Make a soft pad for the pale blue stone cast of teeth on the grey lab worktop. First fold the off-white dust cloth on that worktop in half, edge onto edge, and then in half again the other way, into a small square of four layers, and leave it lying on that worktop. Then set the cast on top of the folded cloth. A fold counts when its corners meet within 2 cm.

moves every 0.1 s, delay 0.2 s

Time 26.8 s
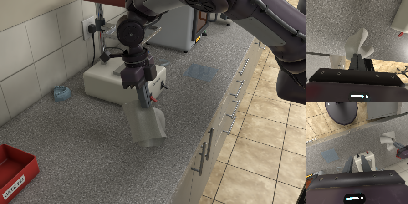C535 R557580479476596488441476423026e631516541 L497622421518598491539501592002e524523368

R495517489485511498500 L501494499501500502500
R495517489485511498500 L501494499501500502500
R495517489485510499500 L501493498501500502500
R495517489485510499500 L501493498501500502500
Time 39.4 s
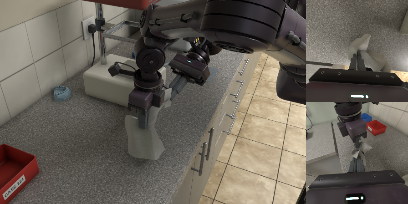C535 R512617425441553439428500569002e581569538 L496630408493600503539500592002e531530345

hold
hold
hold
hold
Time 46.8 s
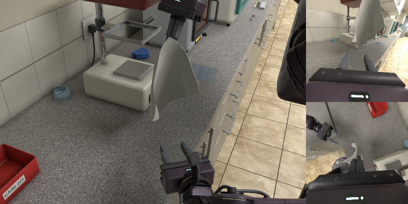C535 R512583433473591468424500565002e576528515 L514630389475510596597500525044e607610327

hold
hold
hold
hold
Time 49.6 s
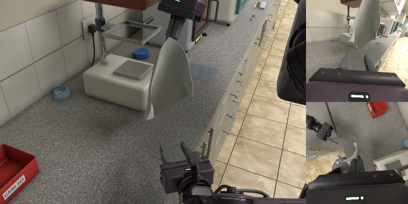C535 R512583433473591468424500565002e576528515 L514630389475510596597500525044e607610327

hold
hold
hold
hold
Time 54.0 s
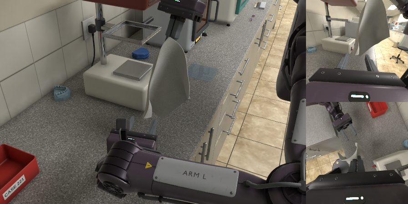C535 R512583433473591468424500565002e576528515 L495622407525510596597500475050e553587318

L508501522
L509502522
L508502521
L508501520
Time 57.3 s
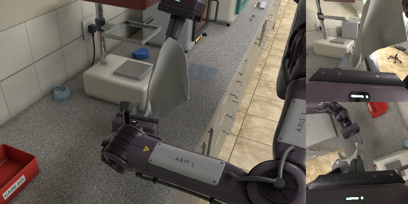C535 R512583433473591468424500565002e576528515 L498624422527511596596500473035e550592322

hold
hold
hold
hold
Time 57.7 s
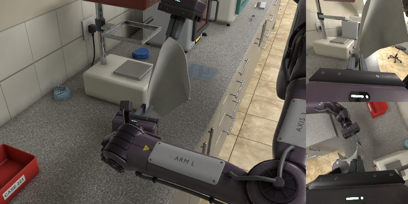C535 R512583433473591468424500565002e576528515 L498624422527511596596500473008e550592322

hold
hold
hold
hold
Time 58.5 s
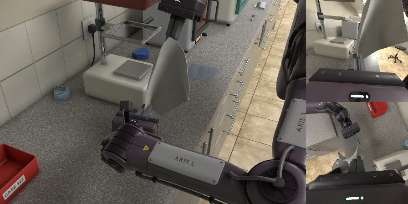C535 R512583433473591468424500565002e576528515 L498624422527511596596500473003e550592322

hold
Le498495499
Le497488497
Le496483496
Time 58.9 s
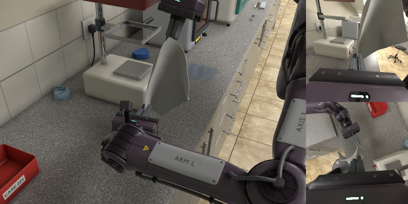C535 R512583433473591468424500565002e576528515 L498624422527511596596500473003e550591321

L502498500e496482496
Le496483497
Le496487499
Le496488500
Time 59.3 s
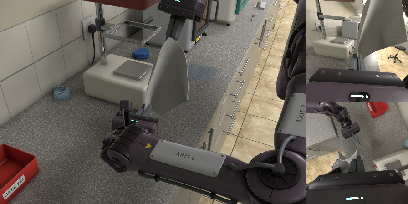C535 R512583433473591468424500565002e576528515 L498624422527511596596500473003e549583319

R503503498499500501500 L501496492498500501500
R505507494498499501500 L499493481494500502500
R507508491497499502500 L499490474491501503500
R507508490497499502500 L498488471491502503500
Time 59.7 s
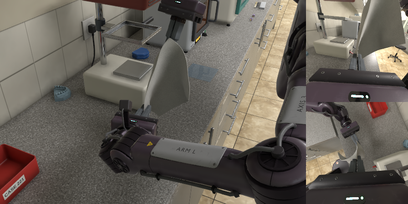C535 R512585432472590467424500565002e575529515 L498622418527515595596500473003e548574318

R507508491498499502500 L498488471491501503500e503463499
R506508491498499502500 L498488471491501503500e505466498
R507509490497499502500 L500486471490502504500e506469501
R507509490497499502500 L502486471489502504500e507467502
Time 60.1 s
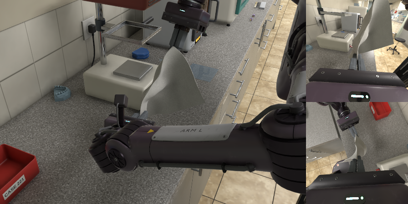C535 R515588427470588463423500564002e574533517 L495618405528530591596501471003e550557317

R507509491498499502500 L505484473489502504500e509464504
R507509490498499502500 L507483475488502504500
R507509490497499502500 L509481476488502504500
R507508491497499502500 L511480477488502504500
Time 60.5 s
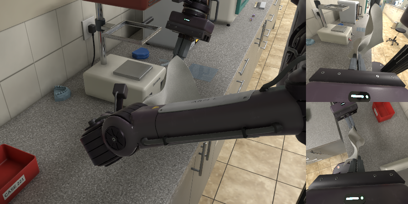C535 R517593422468586460422500563002e573536517 L496612393528547584595501468003e555541318

R507508492498499502500 L512479478487501504500
R507508491498499502500 L512479479487502504500
R506507492498499502500 L511482482489502503500
R505507493498499502500 L509485485491501503500
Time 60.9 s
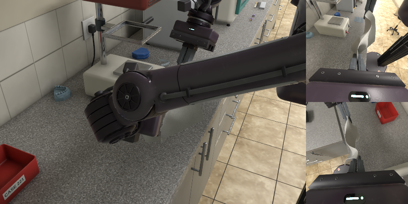C535 R519597418466583456421500562002e571539517 L500603383526563573594501466003e563524324

R504505495 L506491491494501502500
L503496496
hold
R501499500
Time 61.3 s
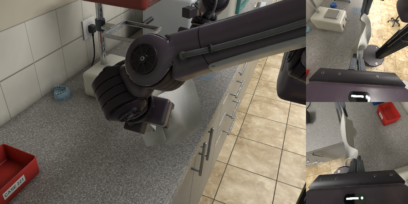C535 R520599416465582454421500561002e571541517 L503599378525571566594500465003e567517328

hold
hold
hold
R503499502 L502499502
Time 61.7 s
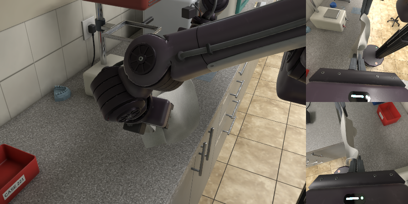C535 R520599416465582454421500561002e570541517 L502599378525571566594500465003e567517328

hold
hold
hold
hold
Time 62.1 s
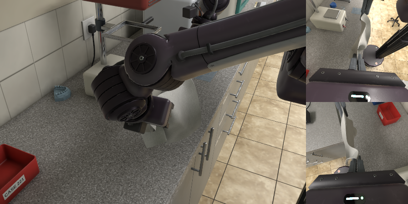C535 R520599416465582454421500561002e571541518 L502599379525571566594500465003e567517328

hold
hold
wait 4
R501498501497498502500 L500498498496501502500
R501497501495497504500 L499497495491501504500
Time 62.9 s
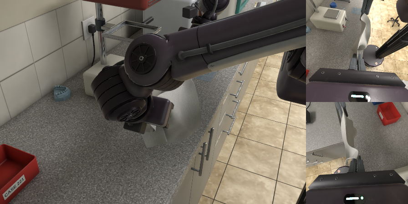C535 R520599416465582454421500561002e571541518 L502599378525571566594500465003e567517328

R502497502493496504500 L498496495487502505500
R502497502493495505500e507510516 L497496494485502506500e498481522
R501497502493495505500 L496496492484502506500e499484519
R501496501493495505500 L497496491485502506500e499487517
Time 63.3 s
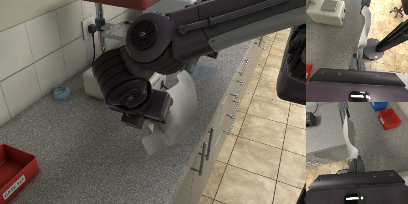C535 R520598416463575445417500556002e573545524 L501598376521583552593500463003e568509336

R501497500494496504500 L498497492488502505500e498490514
R501498500495497503500 L499498495492502504500e498494510
R501499501 L500499497495501502500e497497505
hold
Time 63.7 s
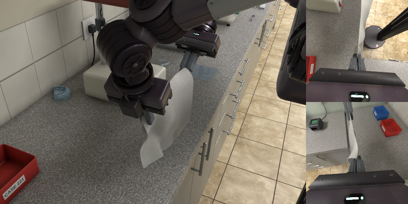C535 R520597416462567436414500551002e576550530 L499597373515592536592500460003e569505341

hold
hold
hold
hold
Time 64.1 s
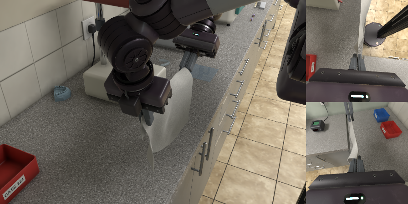C535 R520597416462567436414500551002e576550530 L499597372515593534591500460003e569505342

hold
hold
hold
hold
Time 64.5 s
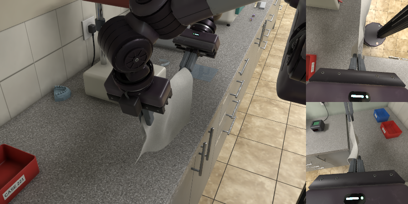C535 R520597416462566436414500551002e576550530 L499597372515593534591500460003e569505342

hold
hold
hold
hold
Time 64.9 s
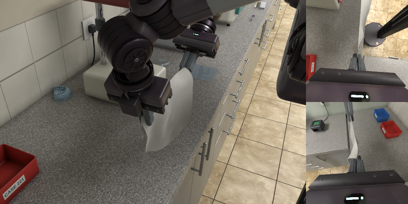C535 R520597416462566436414500551002e576550530 L499597372515593534591500460003e569505342

hold
hold
hold
hold
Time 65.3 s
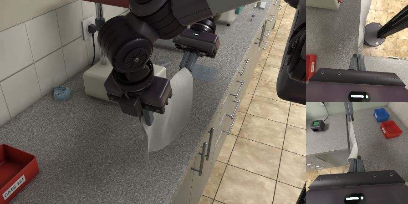C535 R520597416462566436414500551002e576550530 L499597372515593534591500460003e569505342

hold
hold
hold
hold
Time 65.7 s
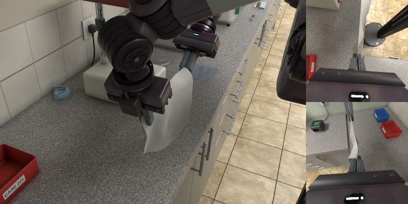C535 R520597416462566436414500551002e576550530 L499597372515593534591500460003e569505342

hold
hold
hold
hold
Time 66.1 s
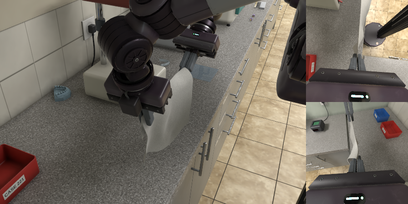C535 R520597416462566436414500551002e576550530 L499597372515593534591500460003e569505342

hold
hold
hold
R504505492501501499500 L503505490500499500500
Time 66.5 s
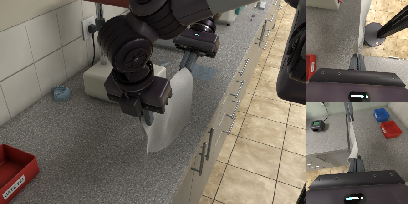C535 R520597416462566436414500551002e576550530 L499597372515593534591500460003e569505342

R505512484503503498500 L503511482500498500500e496509489
R497518487505505497500 L495517485501497501500e488518482
R487521496506506496500 L486521494500496500500e478519485
R479523507506506495500 L478523505500495500500e471517493
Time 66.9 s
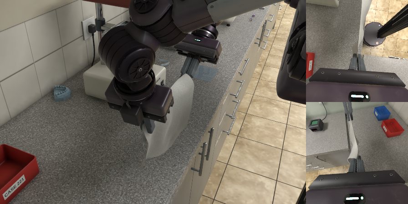C535 R520602411462569439416501554002e572550524 L499602368514593535592500462003e567508337

R475524515506507495500 L474523512500495501500e468516498
R475526517506507495500 L475524514499496501500e468517500
R478527515506506495500 L477525513499496501500e469518502
R480529513505506496500 L478527510500496501500
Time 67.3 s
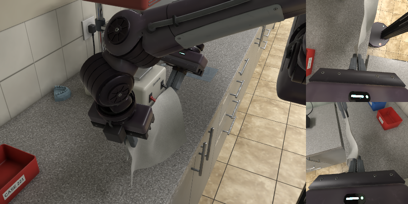C535 R509612415462577449421502562002e568551518 L488612371513593535595499467003e554515335

R480530512505506496500 L478528509501496501500
R480530513505505496500 L479529509500496501500
R480530514505505496500 L479529510500496501500e472517511
R480530514506505497500 L478529511500496501500
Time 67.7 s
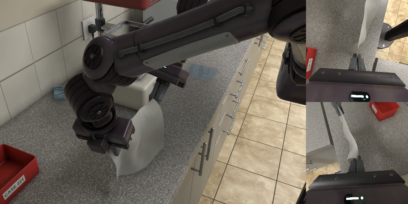C535 R499625419463582456426502567002e565555513 L478625376511593536596500472003e542523337

R480530514506505497500 L478528510500496501500
R481527513505505497500 L480526509500496501500
R483524512504504497500 L481523508500497501500
R485521512503504498500 L482520507500497501500
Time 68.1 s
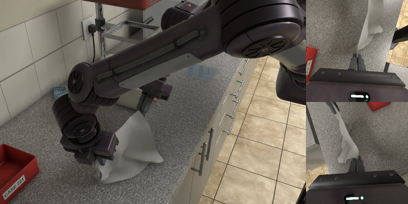C535 R489638424464586464431501572002e562560505 L468638381509593537597500477003e532531342

R485520512503503498500 L483518507
R485519512503502498500 L483517507500498501500
R484518512503502498500 L482517507
R485518512503503498500 L482517507499498501500
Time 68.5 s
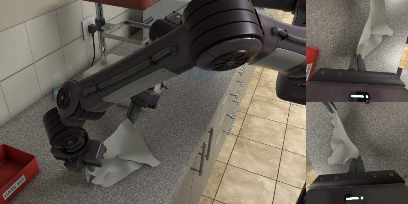C535 R481647428465588468433501575002e560565499 L461647385508592537598500479003e524538348

R485518512 L483517507
R486517512503502499500 L484515506500498501500
R489514510503502499500 L486513505e488516519
R495509507 L492507502e492508516
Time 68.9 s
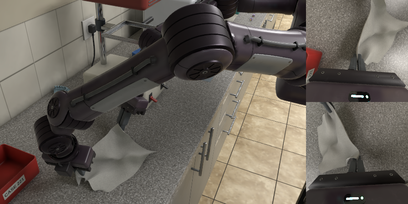C535 R474655431466589470435501576002e559570491 L453655388508593537598500480003e518546355

hold
R502504505
L500500499500499500500
hold
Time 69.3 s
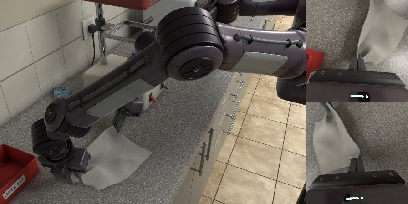C535 R472656432465589471436500577002e559571488 L451656389507592537598500481003e516547358

hold
L501500499
R504502504 L502499499
R511493501501500499500 L509490495500500500500
R519483497 L517479491500501500500
R525472493500499500500 L523469488500502500500
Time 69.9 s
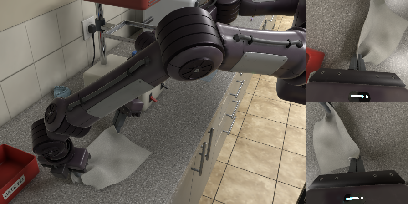C535 R473655432466589471436500577002e559570490 L452655389507592538598500481003e517545357

R529466492 L527463486500502500500
R530465492499499501500 L528462486500502500500
R530465492499498501500 L527464486500502500500
R530465493499497501500 L528464487500502499500
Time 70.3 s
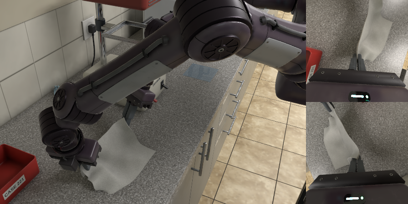C535 R483642427465588469434500575002e560562501 L462641384508592538597501477003e526532350

R530464494498496501500 L529462488500502499500
R531463494498496501500 L530461489500502499500
R532463494498496502500 L531461489500502500500
R533463493498495502500 L532462488500502500500e533481488
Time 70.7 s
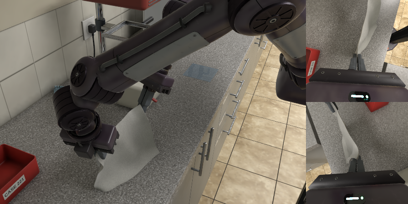C535 R496626423464586463430501571002e563555509 L474626380510592538597500474003e539519345

R534465493497495502500 L532464489501502499500e534487485
R535472493497495503500 L534470488501502499500e533492484
R536481492497495503500 L535479488500502499500e532497483
R537490492497495502500 L536489489e529500484
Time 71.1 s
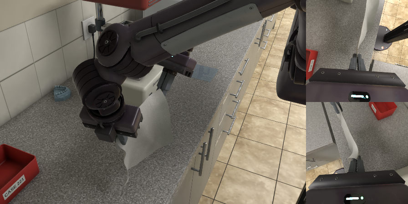C535 R510612419463582456425501566002e568549517 L488612375512591539596500471003e556513338

R538498492497495502500 L537496489500502499500e527500487
R537502492497495503500 L537500488e527502487
R538503492497494503500 L537502488500502500500e527504488
R538503492497494503500 L536503489e527507487
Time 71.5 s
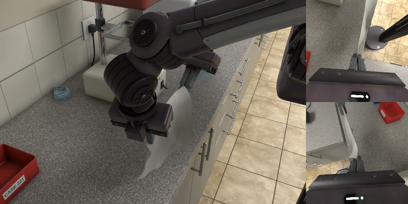C535 R525610415463577449420501560002e570551522 L504609370513591539595500468003e569513331

R537504492497495503500 L536502489500501500500e527510486
R533504493497496502500 L532502490500501499500e524510488
R527503495498496501500 L525502492500501499500e518509491
R515502498499498501500 L514501496500501500500
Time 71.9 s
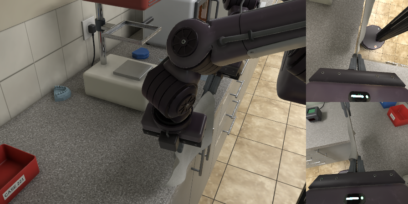C535 R539611410464573442415500553002e571554525 L518611366514591539594500466003e582517326

R506500501
L501499500
hold
R502500502
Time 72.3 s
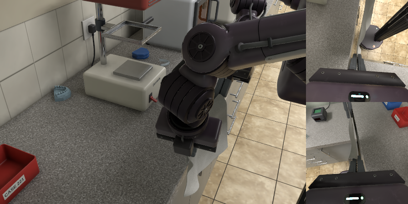C535 R543612409464571440414500552002e572555525 L522611365515591539594500465003e585518324

hold
hold
hold
hold
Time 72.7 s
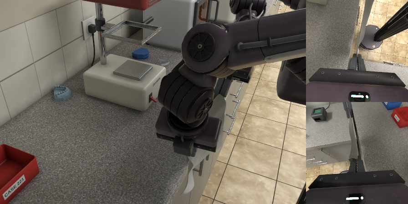C535 R543612409464571440414500552002e571555525 L522611365515591539594500465003e585518325

hold
hold
hold
hold
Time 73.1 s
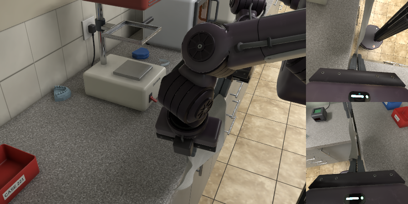C535 R543612409464571440414500552002e571555525 L522611365515591539594500465003e585518325

hold
hold
hold
hold
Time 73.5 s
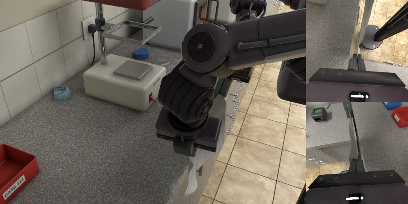C535 R543612409464571440414500552002e571555525 L522611365515591539594500465003e585518325

hold
hold
hold
hold
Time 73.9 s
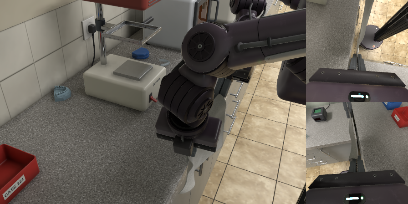C535 R543612409464571440414500552002e571555525 L522611365515591539594500465003e585518325

hold
hold
hold
hold
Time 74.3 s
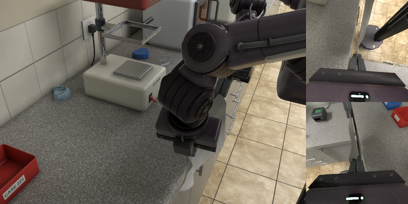C535 R543612409464571440414500552002e571555525 L522611365515591539594500465003e585518325

hold
hold
hold
hold
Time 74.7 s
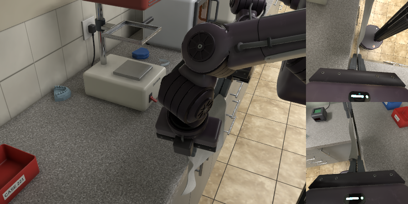C535 R543612409464571440414500552002e571555525 L522611365515591539594500465003e585518325

hold
hold
hold
hold
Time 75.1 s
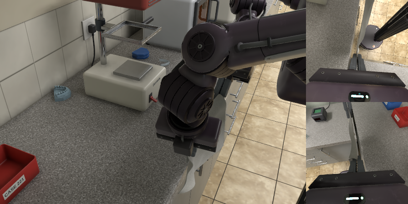C535 R543612409464571440414500552002e571555525 L522611365515591539594500465003e585518325

hold
hold
hold
hold
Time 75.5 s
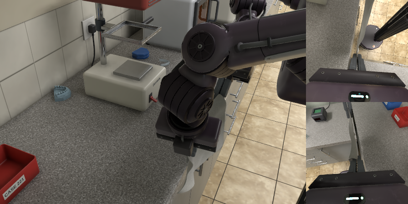C535 R543612409464571440414500552002e571555525 L522611365515591539594500465003e585518325

hold
hold
R495506503502503498500 L497502501500495500500
R487512505504506496500 L493507502500490500500
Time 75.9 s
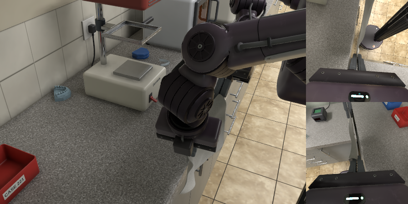C535 R543612409464571440414500552002e571555525 L522611365515591539594500465003e585518325

R481516507505508495500 L488511504500486501500
R477517509505508496500e494497489 L484514506500484501500
R475516511505508496500 L479515509500486500500
R473515514505508496500 L474515512500489500500
